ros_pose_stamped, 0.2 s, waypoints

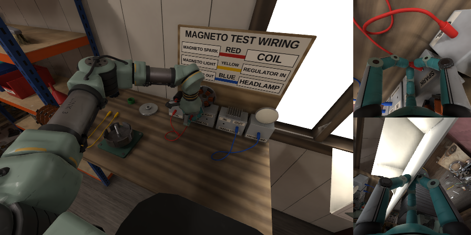R 387 -524 323, 0 0 -100, -100 2 0, 0, tips 0 -11 146, 4 2 146, -5 2 145. L 592 168 39, 18 0 -98, 50 86 9, 12, tips 0 13 135, 14 -9 132, -8 -10 134. Base. Head 23 42. Camera 99 31 506, 69 29 -67, 38 -92 0
right_pose: {position: {x: 0.3874, y: -0.5239, z: 0.3229}, orientation: {x: 0.700, y: -0.714, z: -0.002, w: 0.001}}
right_gripper: {position: 0.0000}
right_thumb: {thumb_x: 0.0000, thumb_y: -0.0108, thumb_z: 0.1457}
right_index: {index_x: 0.0044, index_y: 0.0022, index_z: 0.1457}
right_middle: {middle_x: -0.0050, middle_y: 0.0023, middle_z: 0.1453}
left_pose: {position: {x: 0.5924, y: 0.1685, z: 0.0390}, orientation: {x: 0.262, y: 0.961, z: 0.025, w: 0.086}}
left_gripper: {position: 0.0124}
left_thumb: {thumb_x: 0.0000, thumb_y: 0.0129, thumb_z: 0.1346}
left_index: {index_x: 0.0142, index_y: -0.0086, index_z: 0.1318}
left_middle: {middle_x: -0.0085, middle_y: -0.0101, middle_z: 0.1340}
base: {forward: 0.0000, left: 0.0000, turn_left: 0.000}
head: {pan: 0.395, tilt: 0.728}

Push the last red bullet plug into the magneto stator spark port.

right_pose: {position: {x: 0.3886, y: -0.5242, z: 0.3232}, orientation: {x: 0.700, y: -0.714, z: -0.001, w: 0.000}}
right_gripper: {position: 0.0338}
right_thumb: {thumb_x: 0.0000, thumb_y: 0.0146, thumb_z: 0.1287}
right_index: {index_x: -0.0266, index_y: -0.0157, index_z: 0.1156}
right_middle: {middle_x: 0.0257, middle_y: -0.0149, middle_z: 0.1165}
left_pose: {position: {x: 0.6032, y: 0.1656, z: 0.0462}, orientation: {x: 0.266, y: 0.959, z: 0.027, w: 0.098}}
left_gripper: {position: 0.0000}
left_thumb: {thumb_x: 0.0000, thumb_y: 0.0011, thumb_z: 0.1253}
left_index: {index_x: -0.0003, index_y: 0.0007, index_z: 0.1224}
left_middle: {middle_x: 0.0040, middle_y: 0.0026, middle_z: 0.1210}
base: {forward: 0.0002, left: 0.0000, turn_left: 0.000}
head: {pan: 0.393, tilt: 0.727}
